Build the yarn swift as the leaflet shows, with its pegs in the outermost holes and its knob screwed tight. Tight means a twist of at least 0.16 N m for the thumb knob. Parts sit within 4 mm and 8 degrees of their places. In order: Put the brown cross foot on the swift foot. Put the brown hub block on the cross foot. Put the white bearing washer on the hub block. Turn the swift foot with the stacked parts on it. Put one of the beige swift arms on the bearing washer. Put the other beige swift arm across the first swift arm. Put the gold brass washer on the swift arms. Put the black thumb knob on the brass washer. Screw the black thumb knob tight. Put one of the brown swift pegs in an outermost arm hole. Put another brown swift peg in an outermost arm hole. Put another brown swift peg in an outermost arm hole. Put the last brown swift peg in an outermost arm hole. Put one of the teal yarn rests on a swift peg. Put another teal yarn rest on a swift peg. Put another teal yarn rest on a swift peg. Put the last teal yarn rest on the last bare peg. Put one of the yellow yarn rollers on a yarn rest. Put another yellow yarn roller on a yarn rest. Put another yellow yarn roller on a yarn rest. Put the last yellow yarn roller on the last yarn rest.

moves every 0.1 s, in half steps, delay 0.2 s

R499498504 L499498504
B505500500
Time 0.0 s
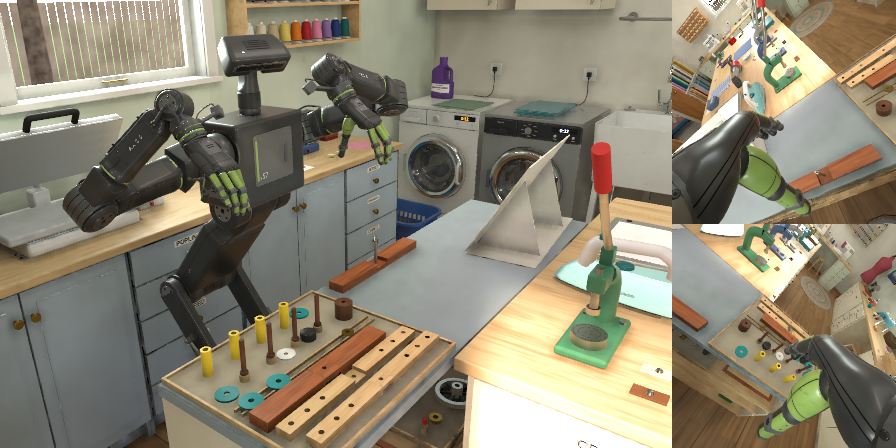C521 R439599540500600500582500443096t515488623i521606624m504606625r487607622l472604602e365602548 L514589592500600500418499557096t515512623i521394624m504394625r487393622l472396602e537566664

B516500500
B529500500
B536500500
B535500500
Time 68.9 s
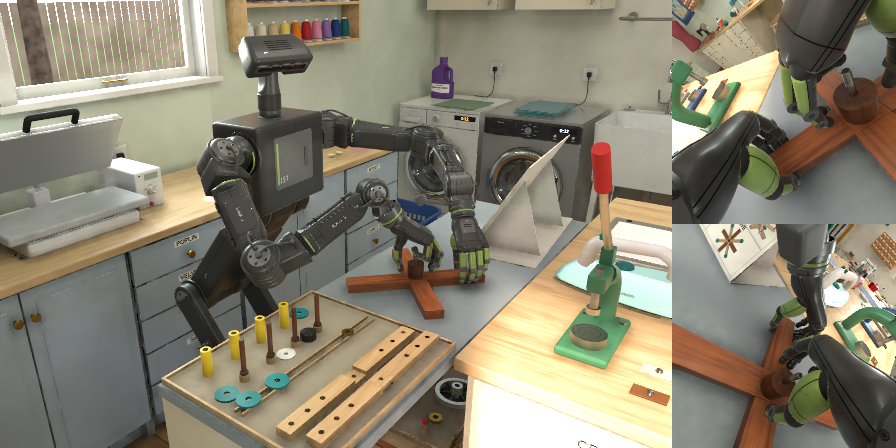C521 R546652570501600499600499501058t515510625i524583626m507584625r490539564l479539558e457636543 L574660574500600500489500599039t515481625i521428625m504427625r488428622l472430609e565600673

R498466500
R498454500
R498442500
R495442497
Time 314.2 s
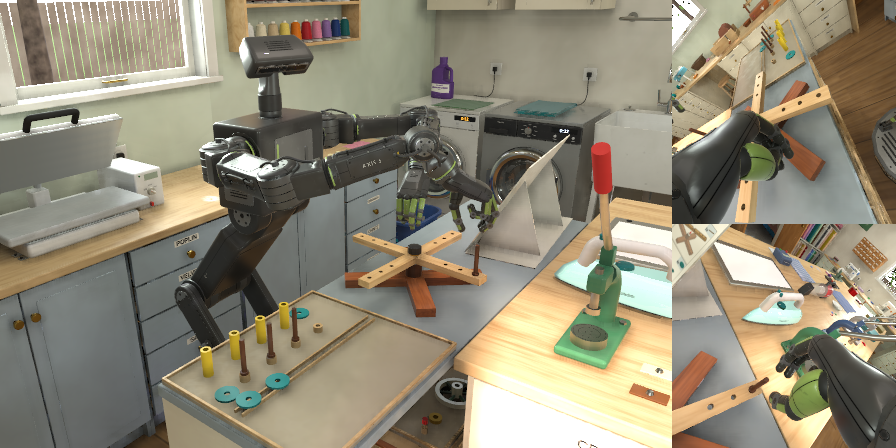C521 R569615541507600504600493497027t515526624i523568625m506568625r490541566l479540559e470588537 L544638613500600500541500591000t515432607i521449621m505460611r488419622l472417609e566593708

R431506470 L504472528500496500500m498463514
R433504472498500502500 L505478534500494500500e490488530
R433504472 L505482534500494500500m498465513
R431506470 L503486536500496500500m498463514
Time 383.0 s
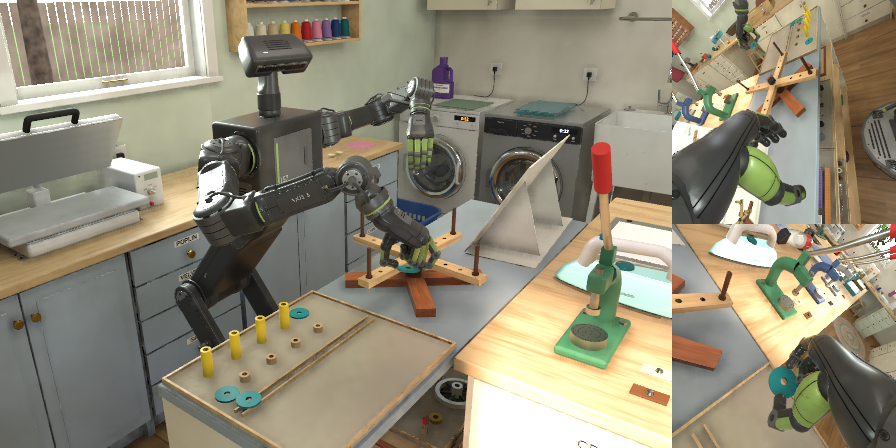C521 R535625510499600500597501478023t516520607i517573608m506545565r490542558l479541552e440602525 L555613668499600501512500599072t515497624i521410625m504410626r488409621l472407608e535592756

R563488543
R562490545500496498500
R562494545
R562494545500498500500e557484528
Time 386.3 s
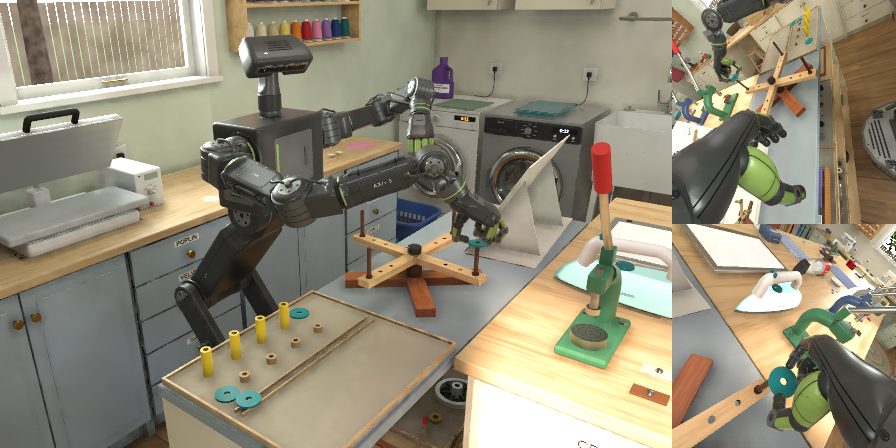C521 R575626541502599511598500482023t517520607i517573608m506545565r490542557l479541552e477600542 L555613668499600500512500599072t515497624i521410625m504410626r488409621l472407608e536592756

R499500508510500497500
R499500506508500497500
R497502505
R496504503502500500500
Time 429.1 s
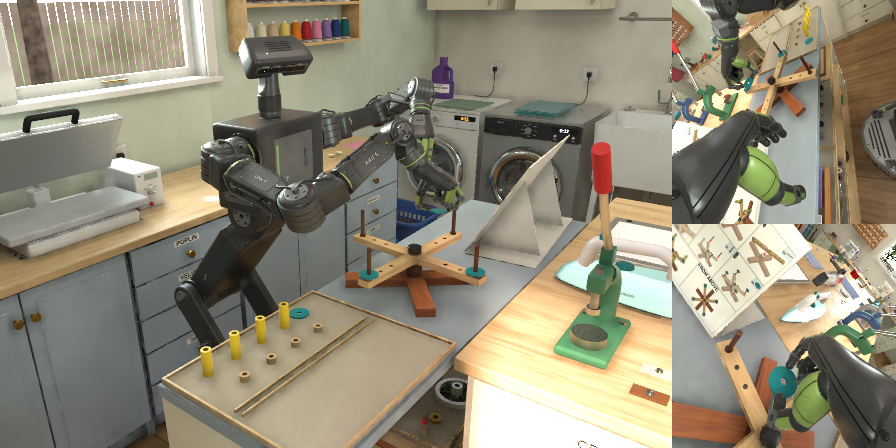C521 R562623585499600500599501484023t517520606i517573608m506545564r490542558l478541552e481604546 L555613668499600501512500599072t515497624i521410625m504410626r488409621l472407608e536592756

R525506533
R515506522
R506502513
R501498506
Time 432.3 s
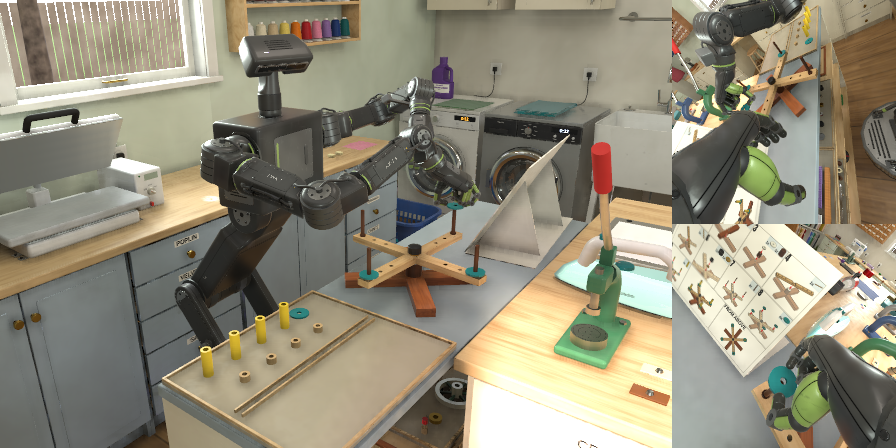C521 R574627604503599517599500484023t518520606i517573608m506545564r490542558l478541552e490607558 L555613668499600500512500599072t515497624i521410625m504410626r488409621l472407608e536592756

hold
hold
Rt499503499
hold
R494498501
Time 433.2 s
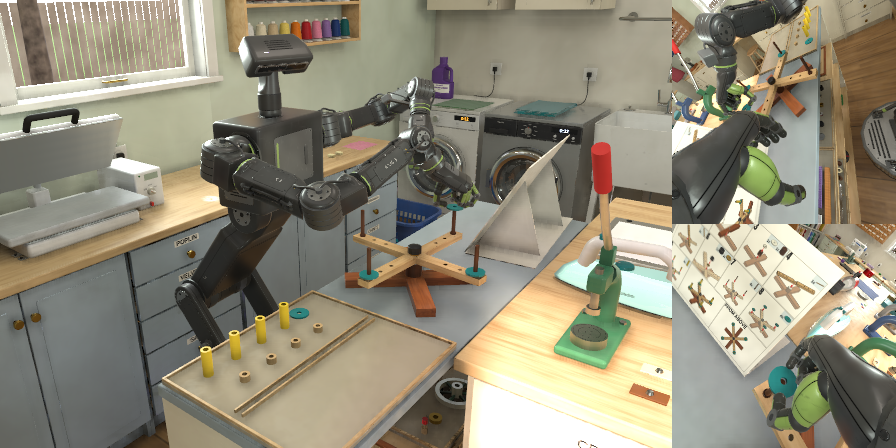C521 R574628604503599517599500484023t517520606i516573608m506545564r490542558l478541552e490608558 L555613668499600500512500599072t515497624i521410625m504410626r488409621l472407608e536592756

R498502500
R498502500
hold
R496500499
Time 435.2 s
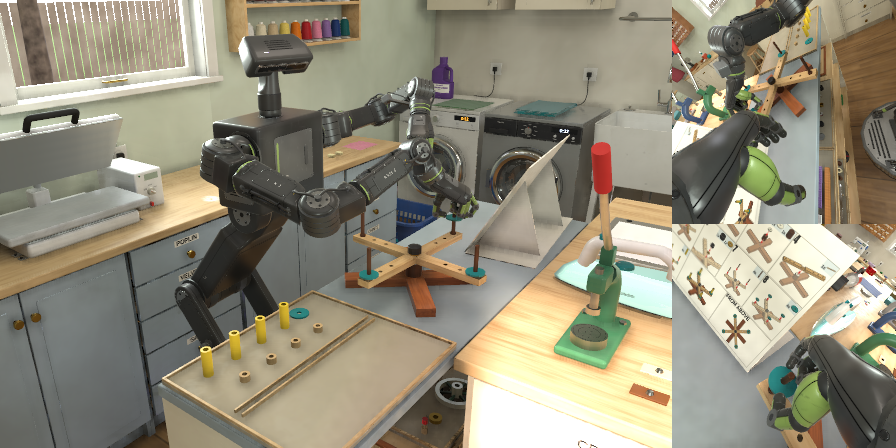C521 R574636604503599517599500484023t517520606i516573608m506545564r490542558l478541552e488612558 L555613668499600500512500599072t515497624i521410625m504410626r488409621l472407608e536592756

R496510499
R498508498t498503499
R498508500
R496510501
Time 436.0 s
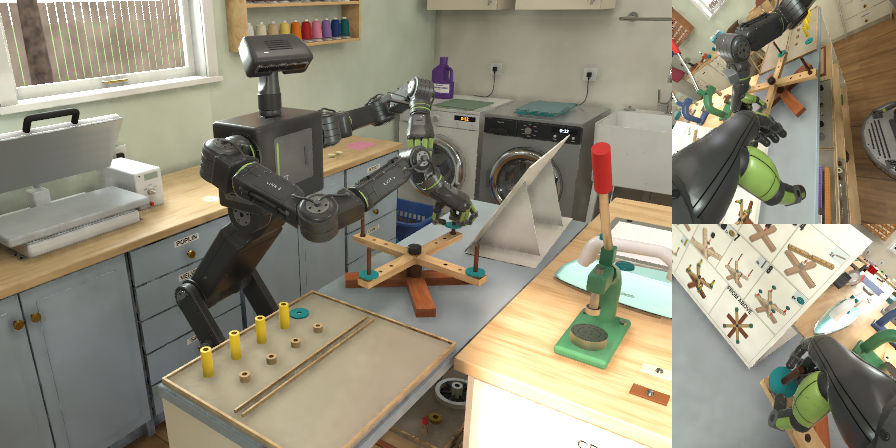C521 R574640604503599517599500484023t516521606i516573608m506545564r490542558l478541552e487615558 L555613668499600500512500599072t515497624i521410625m504410626r488409621l472407608e536592756

hold
hold
R498498500t501503499
Rt500501499i500498499
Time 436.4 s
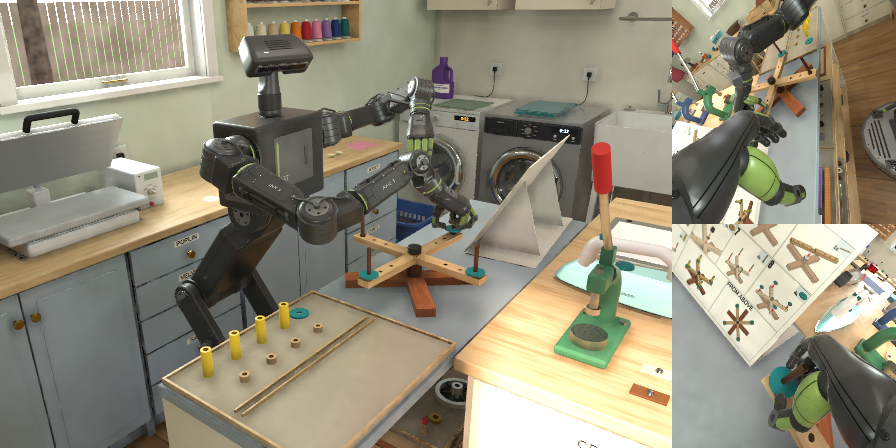C521 R574643604503599517599500484023t516521606i516573608m506545564r490542558l478541552e487617558 L555613668499600500512500599072t515497624i521410625m504410626r488409621l472407608e536592756

Rt500499500i500501500
Rt499497500i500503500
Rt498496501i500505500
Rt499496501i499505500m500499504r500500502l500499502
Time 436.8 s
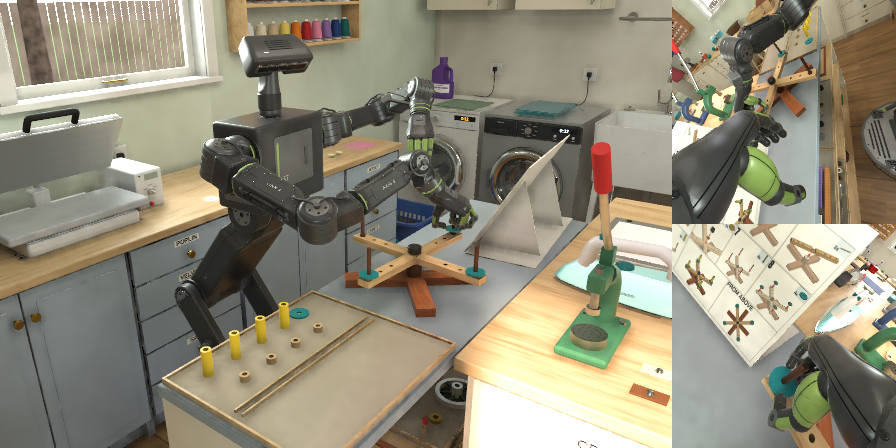C521 R574643604503599517599500484023t516520606i516573608m506545564r490542558l478541552e487617558 L555613668499600500512500599072t515497624i521410625m504410626r488409621l472407608e536592756

Rt500498501m500500506l500499504
Rt501499500m500500506r500499506
Rm500500506l500500503
Rr500499505
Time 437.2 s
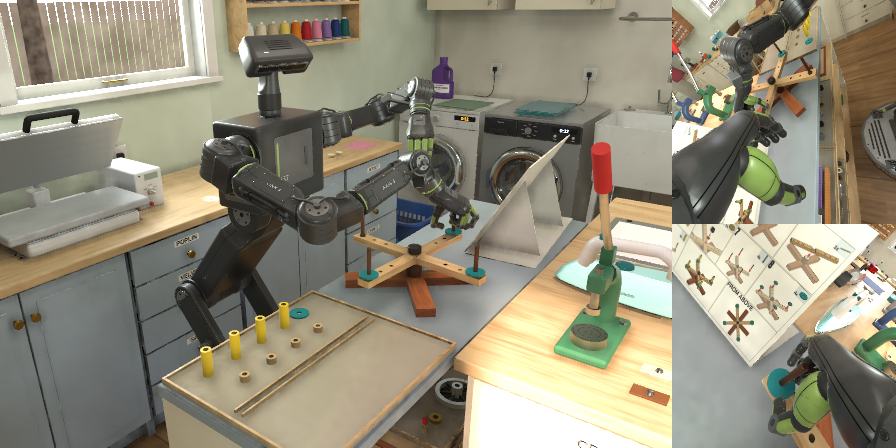C521 R574643604503599517599500484029t514516607i516578608m506544566r490542559l478541554e487617558 L555613668499600500512500599072t515497624i521410625m504410626r488409621l472407608e536592756

Rr500500502l500500502
Rm500500501r500500502
hold
Rl501499501
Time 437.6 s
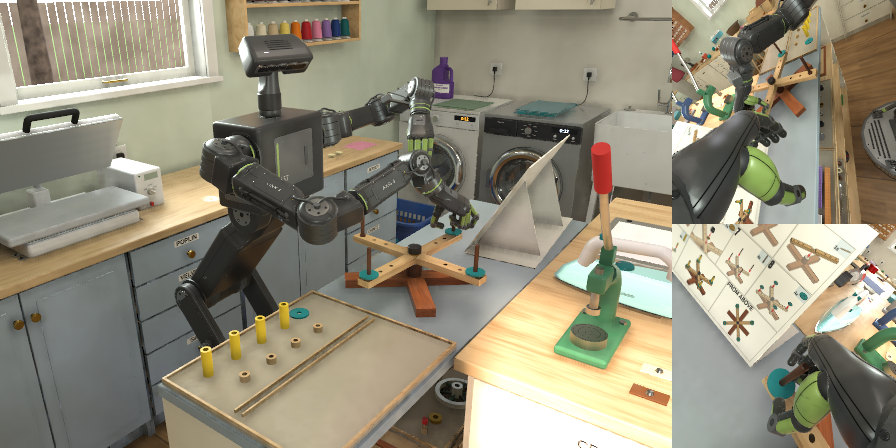C521 R574643604503599517599500484030t515516607i516579608m506544574r490541565l478540558e487617558 L555613668499600500512500599072t515497624i521410625m504410626r488409621l472407608e536592756

Rl501499501
hold
R498492498
R498484498
R496470501
R496458501e510472498
R498442500
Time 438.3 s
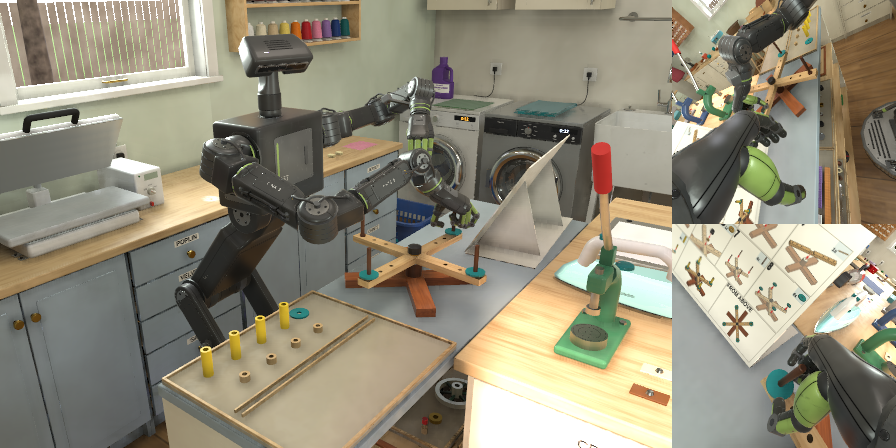C521 R574642604503599517599500484030t515516607i516579608m506544574r490541566l479539559e487616558 L555613668499600500512500599072t515497624i521410625m504410626r488409621l472407608e536592756

R498428500
R487426496500498500500
R471434482498496500500
R456454464498494500500i500499500
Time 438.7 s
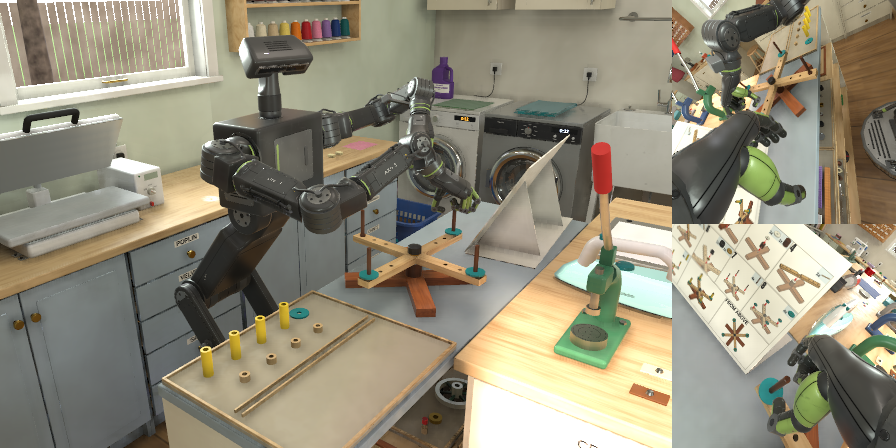C521 R574630604503599517599500483030t515516607i516579608m506544574r490541566l479539559e490609558 L555613668499600500512500599072t515497624i521410625m504410626r488409621l472407608e536592756

R442480452498492500500
R431496448496490501500
R429498448496488501500
R430500450496488501500e442508448
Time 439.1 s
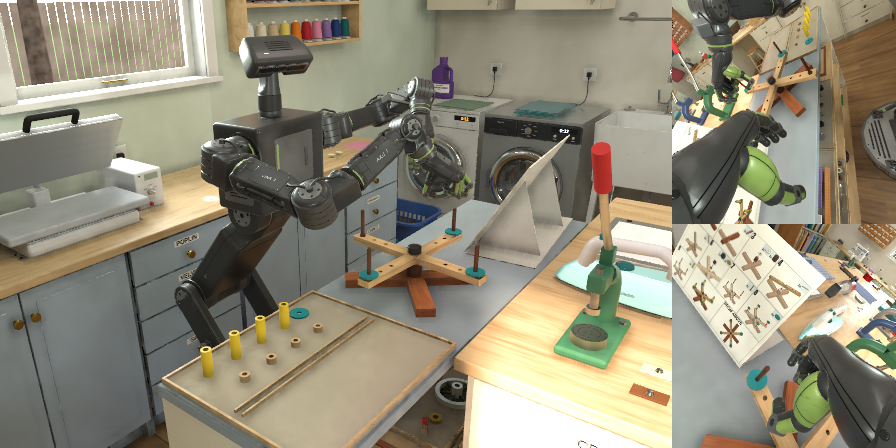C521 R566620598502599515599500488030t515516607i516578608m506544574r490541566l479539559e485606551 L555613668499600500512500599072t515497624i521410625m504410626r488409621l472407608e536592756

R430500452496490501500
R430500452496490501500
R432500450498488500500
R430500450498488500500
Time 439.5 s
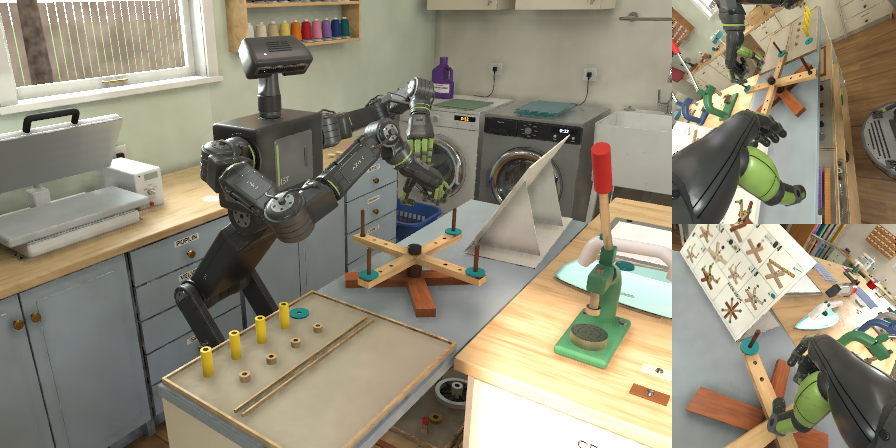C521 R550620586502599512600499496030t515516607i516578608m506544574r490541566l479539559e471608539 L555613668499600500512500599072t515497624i521410625m504410626r488409621l472407608e536593756

R428500450496490501500
R428500452496490501500
R430500452496490503500
R430500452496490503500
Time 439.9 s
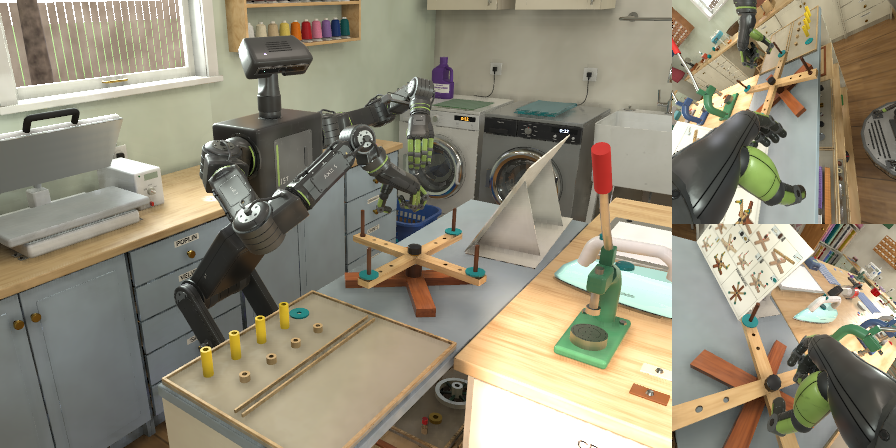C521 R535621575501600509600498504030t515516607i516578608m506544574r490541566l479539559e456610531 L555613668499600500512500599072t515497624i521410625m504410626r488409621l472407608e536593756

R430500452498490500500
R430500452498490500500
R430500452496488501500
R432498454496488501500
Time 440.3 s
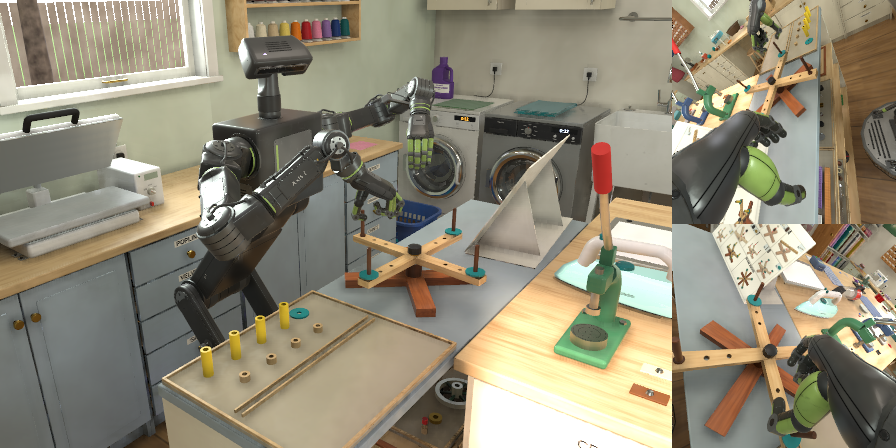C521 R520621564500600507599499512030t515516607i516578608m506544574r490541566l479539559e438611526 L555613668499600500512500599072t515497624i521410625m504410626r488409621l472407608e536593756

R432496454496490501500e413480499
R432496454496490501500
R432498454496490501500
R432502454498490500500
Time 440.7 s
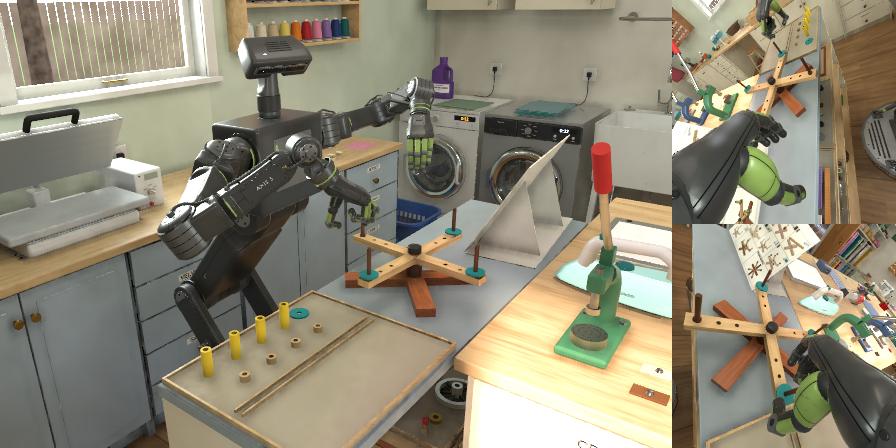C521 R505621554500600504598499520030t515516607i516578608m506544574r490541566l479539559e419608525 L555613668499600500512500599072t515497624i521410625m504410626r488409621l472407608e536592756

R432506452498490500500
R436520455496492501500
R443538458498494500500
R454556465498496500500
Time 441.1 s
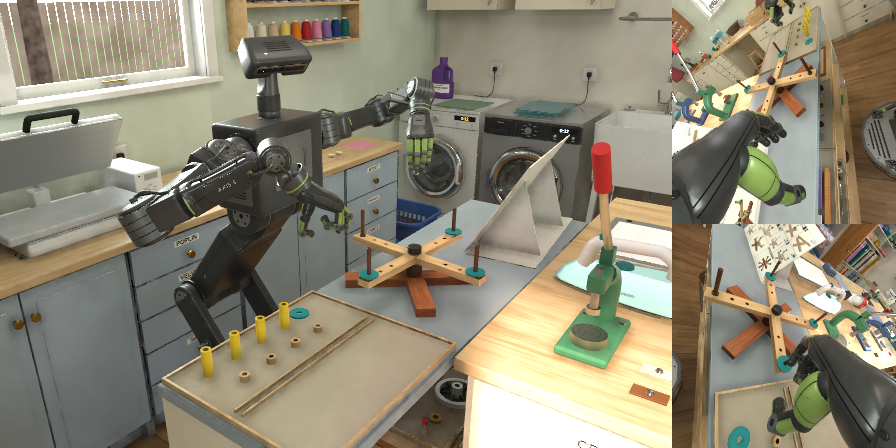C521 R492621544500600502596500527030t515516607i516578608m506544574r490541566l479539559e399603528 L555613668499600500512500599072t515497624i521410625m504410626r488409621l472407608e536592756

R466570473
R475580480500498500500
R481582483
R488578488
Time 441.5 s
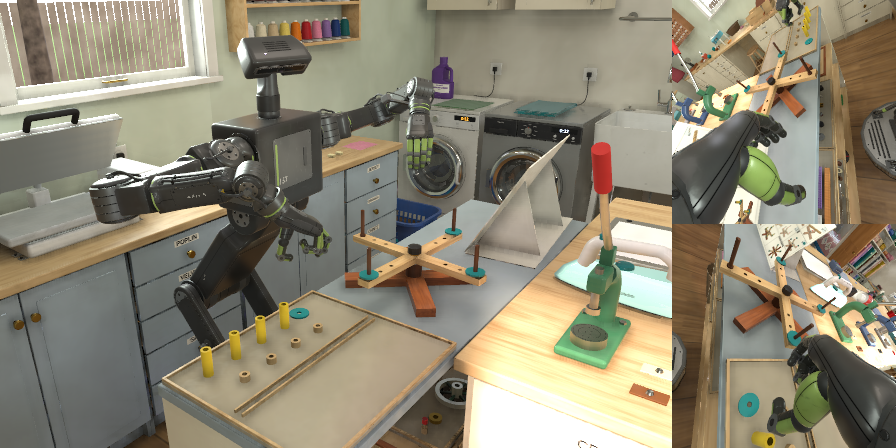C521 R480631536500600500595500531030t515516607i516578608m506544574r490541566l479539559e384593535 L554613668499600500512500599072t515497624i521410625m504410626r488409621l472407608e536592756

R493574495
R498562498
R500548500
R498534500
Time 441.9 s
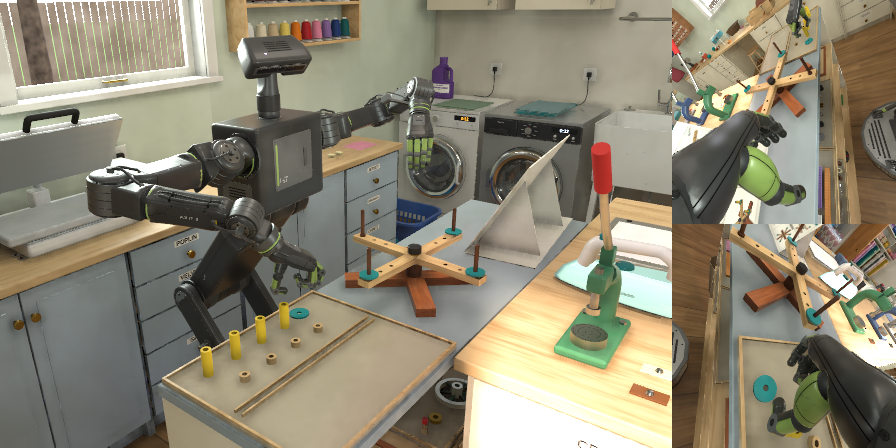C521 R477649532500600500595500532030t515516607i516578608m506544574r490541566l479539559e382591536 L554613668500600501512500599072t515497624i521410625m504410626r488409621l472407608e536592756

R498522500
R500510500
hold
hold
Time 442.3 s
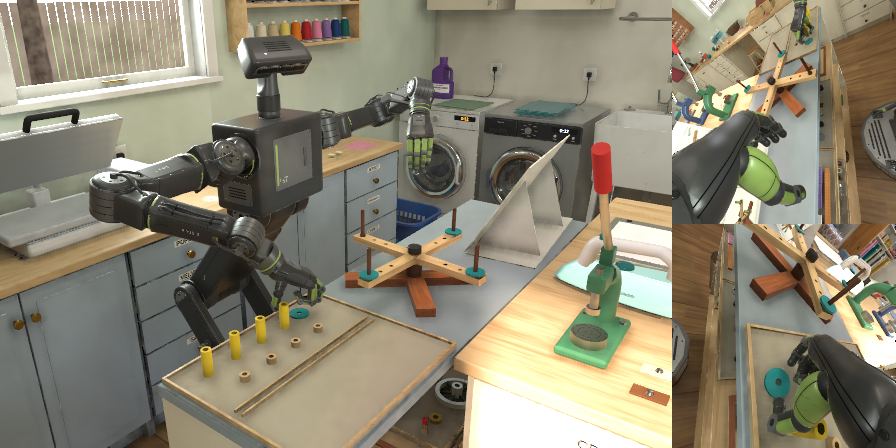C521 R476660532500600500595500532030t515516607i516578608m506544574r490541566l479539559e383593535 L554613668500600501512500599072t515497624i521410625m504410626r488409621l472407608e536592756

hold
hold
hold
R502498502
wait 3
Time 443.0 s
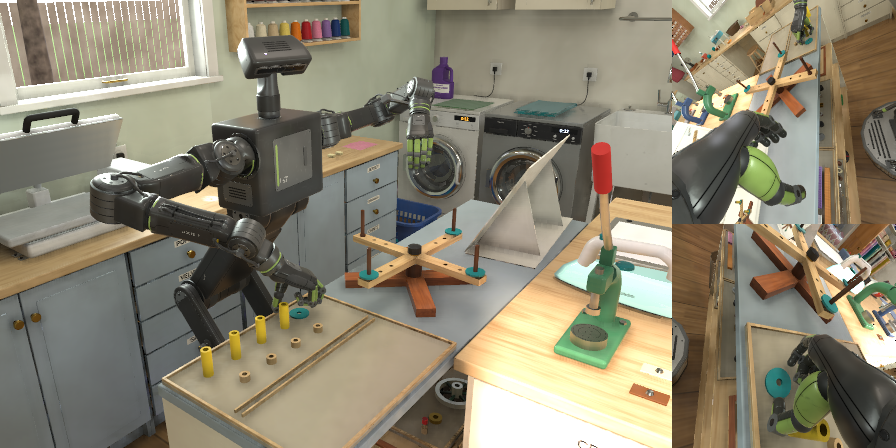C521 R477660532500600500595500532030t515516607i516578608m506544574r490541566l479539559e383594535 L554613668500600501512500599072t515497624i521410625m504410626r488409621l472407608e536592756

R500502500
R500508502
R500510502
R500510502
R500508500
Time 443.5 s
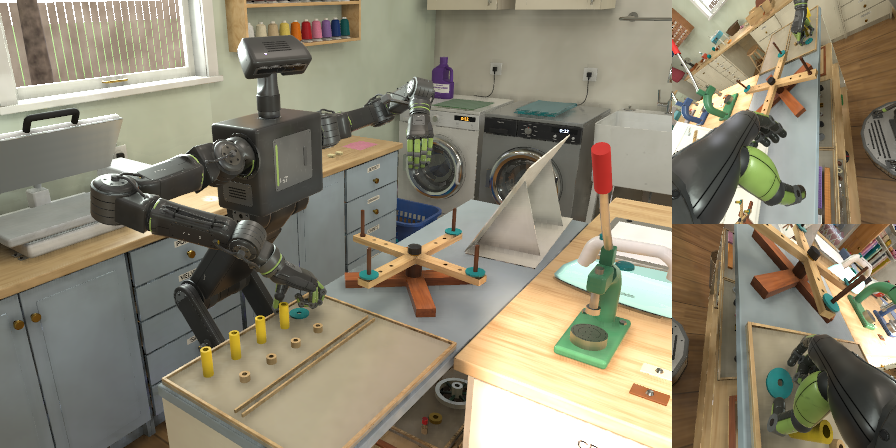C521 R477662532500600500595500532030t515516607i516578608m506544574r490541566l479539559e384594535 L554613668500600501512500599072t515497624i521410625m504410626r488409621l472407608e536592756

R500506500
R500504502
hold
R500502500i500501500
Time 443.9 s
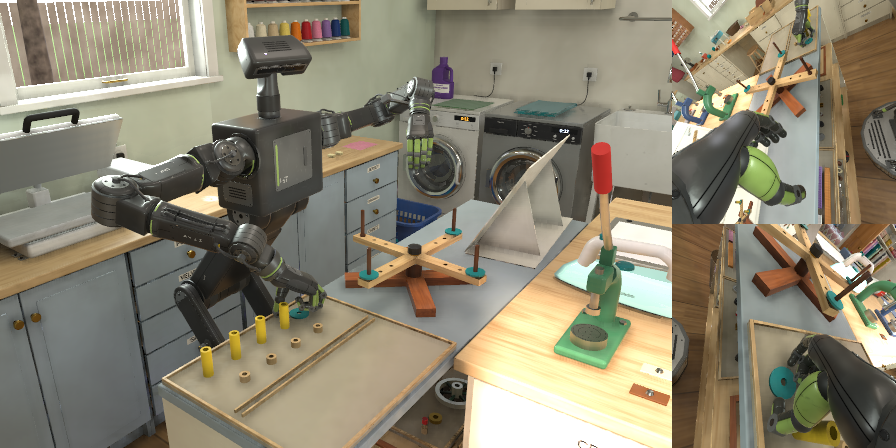C521 R477664532500600500595500532030t515516607i516578608m506544574r490541566l479539559e384595535 L554613668500600501512500599072t515497624i521410625m504410626r488409621l472407608e536592756

R500504500t501500500
R500498500
Ri500501500
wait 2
Ri500499500
hold
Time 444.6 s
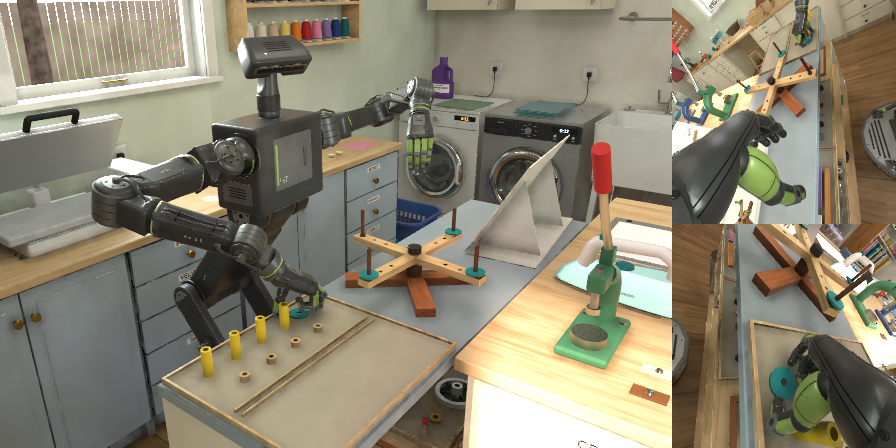C521 R477664533500600500595500532030t516516607i516578608m506544574r490541566l479539559e384595535 L554613668500600501512500599072t515497624i521410625m504410626r488409621l472407608e536592756

Rt500505499i500495500
hold
Ri501495500
Rt501503500i501495500
Rt500500501i500499500
R498500500t500501500i500498499m500500499r500500499
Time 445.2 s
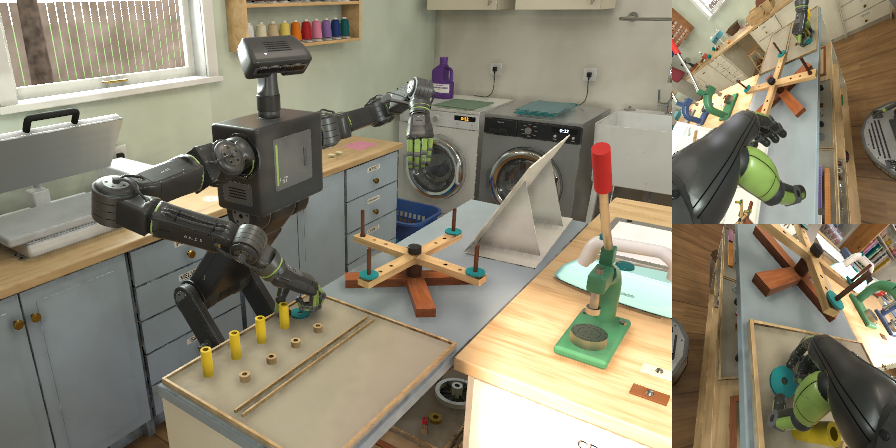C521 R477664533500600500595500532023t516520606i517574608m506544574r490541566l479539559e384595535 L554613668500600501512500599072t515497624i521410625m504410626r488409621l472407608e536592756

Rt500503499i500497499m500500497r500500497l500500497
hold
R500502502t501504499i501495499m500500497r500500497
Rm500500497r500500497l501501498
R500500502t500504499m500500497l501501498
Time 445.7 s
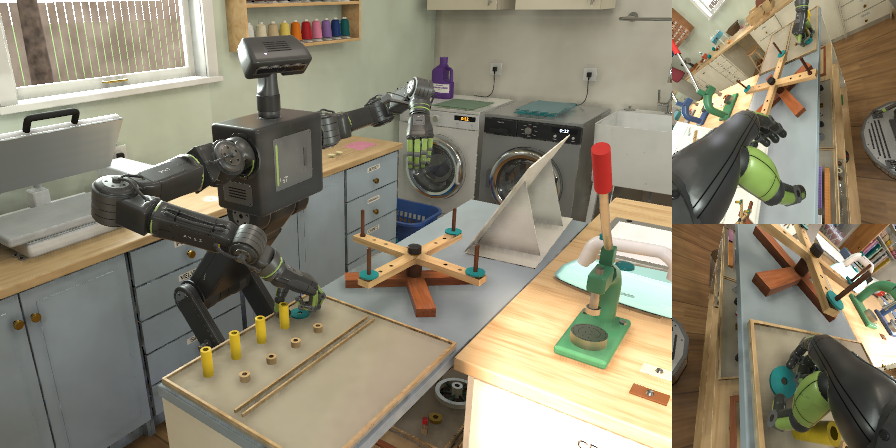C521 R477664533500600500595500532023t516520607i517573607m506544572r490540564l479539558e384595535 L554613668500600501512500599072t515497624i521410625m504410626r488409621l472407608e536592756

Rm500500497r500500497l500501498
hold
Rm500500497r500501497l500500498
hold
hold
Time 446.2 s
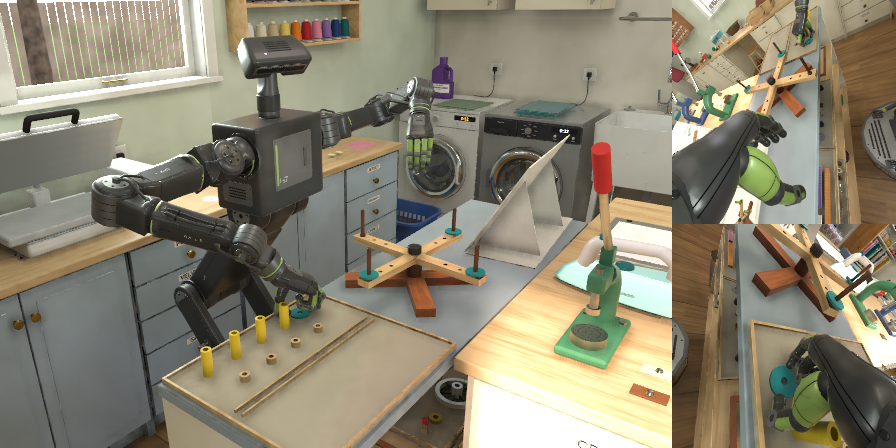C521 R477664533500600500595500531023t517520607i517573607m506544567r490540560l479541554e384595535 L554613668500600501512500599072t515497624i521410625m504410626r488409621l472407608e536592756

hold
Rm500501499r499501499l500501499
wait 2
R500498500
R500492500
R500486500
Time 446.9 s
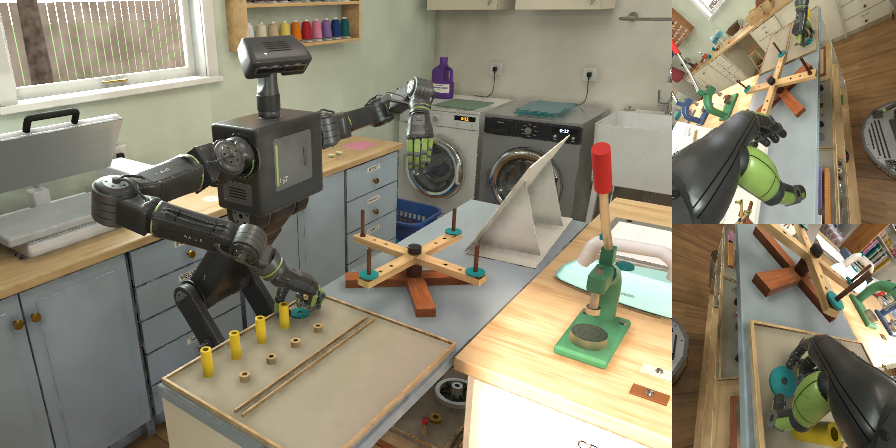C521 R477664533500600500595500532023t516520607i517573608m506545564r490542557l478541552e384595535 L554613668500600501512500599072t515497624i521410625m504410626r488409621l472407608e536592756

R500484500
R500480500
R500474502
R500468502
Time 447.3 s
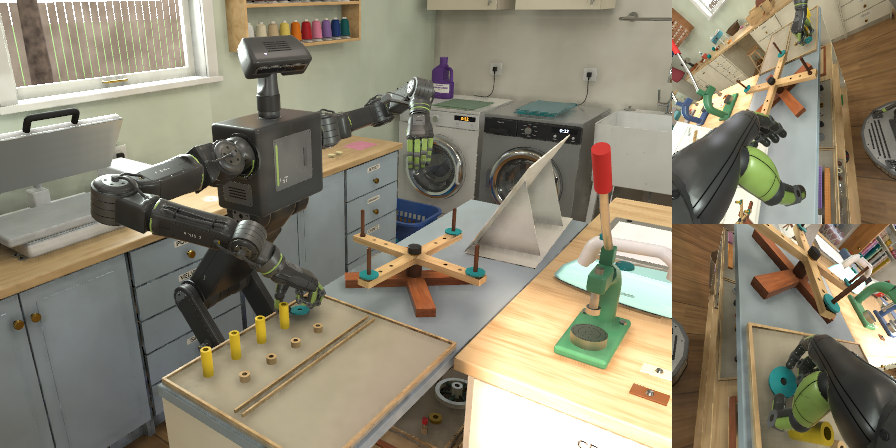C521 R477661533500600500595500532023t516520607i517572608m506545564r490542557l478541552e384594535 L554613668500600501512500599072t515497624i521410625m504410626r488409621l472407608e536592756

R502462500
R500458498
R498452498
R500440500
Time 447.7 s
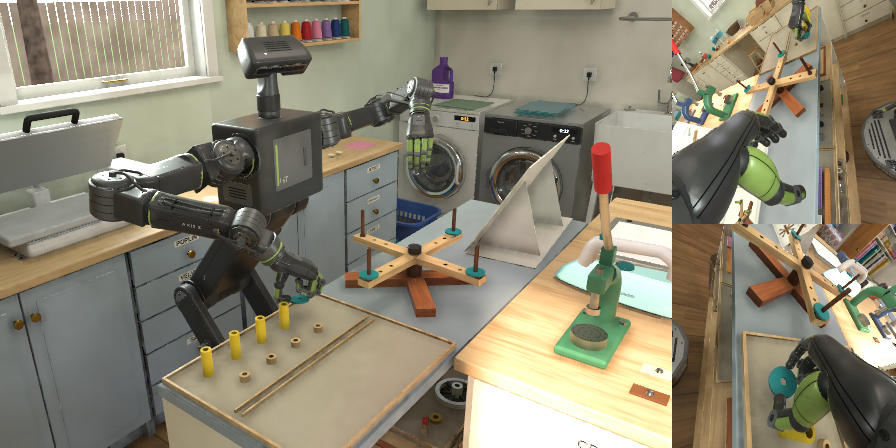C521 R477654533500600500595500532023t516520607i517572608m506545564r490542557l478541552e383593535 L554613668500600501512500599072t515497624i521410625m504410626r488409621l472407608e536592756

R502428502
R505424507
R509426517
R517438534
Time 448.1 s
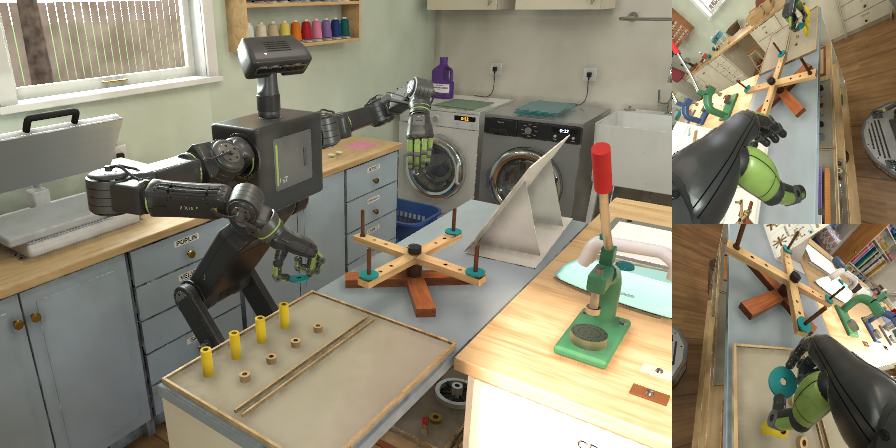C521 R477640533500600500595500531023t516520607i517572608m506545564r490542557l478541552e382591536 L554613668500600501512500599072t515497624i521410625m504410626r488409621l472407608e536592756

R527454546
R537472557
R540486563
R541492567
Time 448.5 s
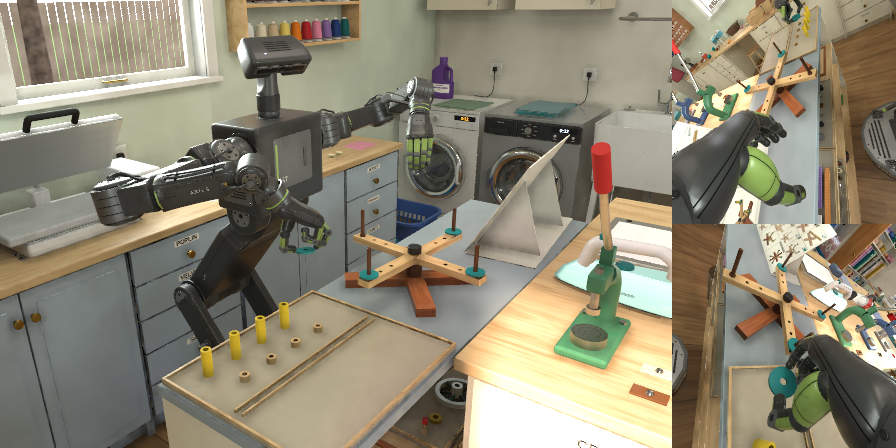C521 R481628539500600500595500532023t516520607i517572608m506545564r490542557l478541552e386595534 L554613668500600501512500599072t515497624i521410625m504410626r488409621l472407608e536592756

R541492567
R541492567
R540490565
R539490567
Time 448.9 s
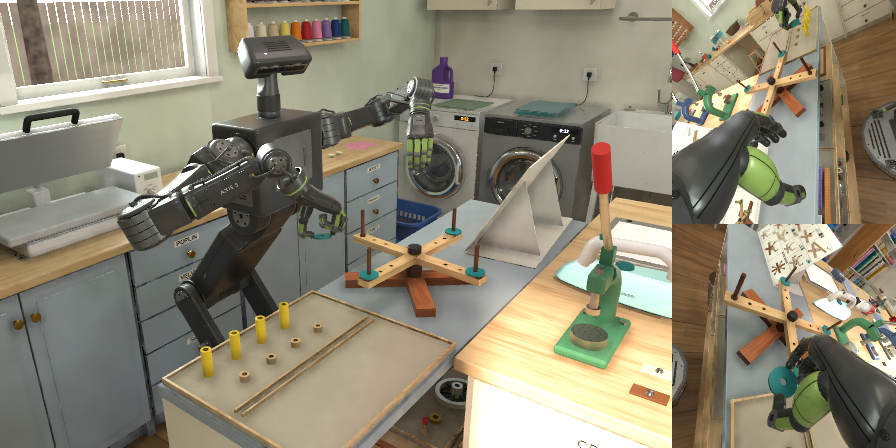C521 R490626554500600500595500532023t516520607i517572608m506545564r490542557l478541552e400606528 L555613668500600501512499599072t515497624i521410625m504410626r488409621l472407608e536592756

R537492567
R535494568500500500500
R535494568
R539496567
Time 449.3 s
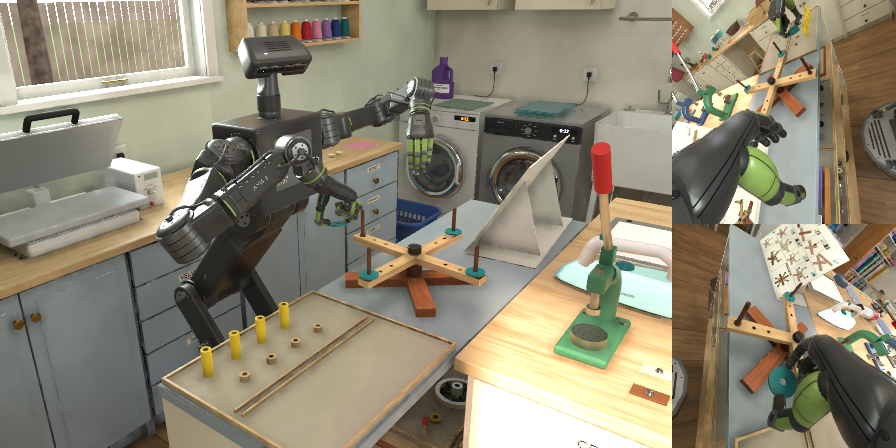C521 R500624570500600500595500531023t516520607i517572608m506545564r490542557l478541552e420612525 L555613668500600501512499599072t515497624i521410625m504410626r488409621l472407608e536592756

R541500567
R537504559
R534504551
R526504540
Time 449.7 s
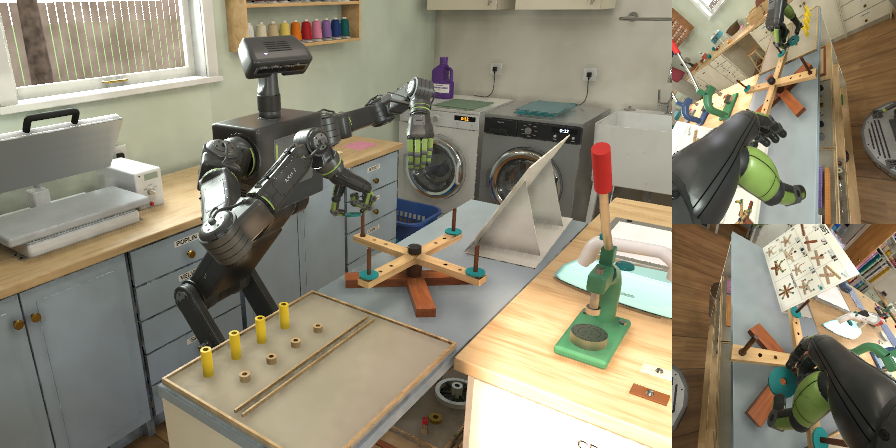C521 R509624585499600500595501531023t516520607i517572608m506545564r490542557l478541552e441613527 L555613668499600501512499599072t515497624i521410625m504410626r488409621l472407608e536592756

R519504531
R513502520
R506502511
R501500504
